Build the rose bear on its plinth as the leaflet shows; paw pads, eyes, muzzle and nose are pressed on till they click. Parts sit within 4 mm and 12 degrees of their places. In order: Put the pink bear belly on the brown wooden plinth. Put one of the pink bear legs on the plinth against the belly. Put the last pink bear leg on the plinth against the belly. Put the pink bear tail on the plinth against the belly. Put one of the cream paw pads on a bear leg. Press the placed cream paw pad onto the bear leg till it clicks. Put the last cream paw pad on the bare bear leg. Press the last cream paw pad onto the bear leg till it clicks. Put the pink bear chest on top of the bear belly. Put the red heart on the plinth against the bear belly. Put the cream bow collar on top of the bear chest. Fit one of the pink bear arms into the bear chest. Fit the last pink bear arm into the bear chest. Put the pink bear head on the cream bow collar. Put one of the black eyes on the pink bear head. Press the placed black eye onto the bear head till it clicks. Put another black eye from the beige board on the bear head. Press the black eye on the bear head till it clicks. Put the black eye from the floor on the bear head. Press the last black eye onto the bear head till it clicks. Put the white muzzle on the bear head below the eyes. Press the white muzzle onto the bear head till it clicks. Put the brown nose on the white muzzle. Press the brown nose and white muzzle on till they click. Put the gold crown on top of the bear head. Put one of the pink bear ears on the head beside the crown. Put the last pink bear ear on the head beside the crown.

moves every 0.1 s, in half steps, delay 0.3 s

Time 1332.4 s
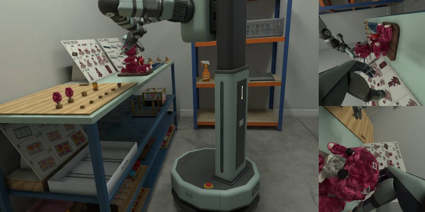C516 R442516685485597519420499440061t512490603i513589604m506537563r492534555e534460663 L443519611426565519485512402044t512489605i520433605m505433606r492466555e452465513

L457516425492500471500
L470518429492502471500
L489522433492504471500
L511530438491504469500
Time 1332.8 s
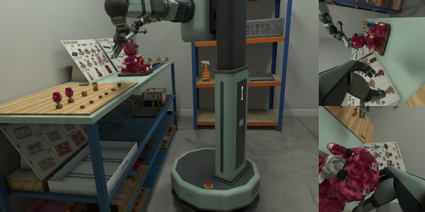C516 R442516685485597519420499440061t512490603i513589604m506537563r492534555e534460663 L433523593442580515489510401044t512489605i520433605m505433606r492466555e463470495

L528538443489506470500
L537542447489510470500
L540544448489510470500
L542546448489508470500
